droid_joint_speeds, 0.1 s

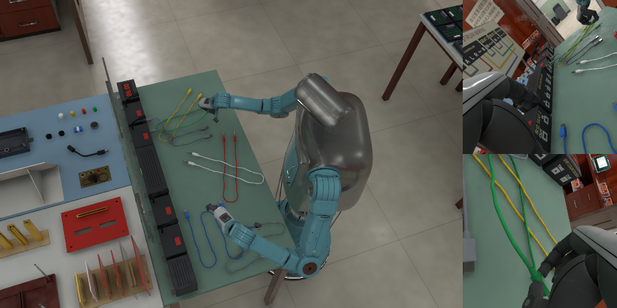R joints 22 19 -7 96 -11 -88 25, 497 -391 57, -17 -26 -95, 89 -46 -3, 1, tips 18 35 105, 18 57 108, 7 44 66. L joints 7 36 10 122 73 -77 -32, 421 255 183, 19 -23 -96, -61 73 -30, 96, tips 15 12 123, 21 -106 124, 4 -106 125. Torso joints 348. Base. Camera 423 982 1795, -2 -54 -84, -100 -3 4

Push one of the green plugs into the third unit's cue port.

[-0.22, 0.35, 0.10, 0.31, 0.84, 0.27, -0.82, 1.00, 0.000, 0.000, 0.000, 0.000, 0.000, 0.000, 0.000, 0.000, 0.000, 0.00, 0.00, 0.00, 0.01, 0.00, 0.00, 0.00, 0.00, 0.000, 0.000, 0.000, 0.000, 0.000, 0.000, 0.000, 0.000, 0.000, 0.000, 0.000, 0.000, 0.00]
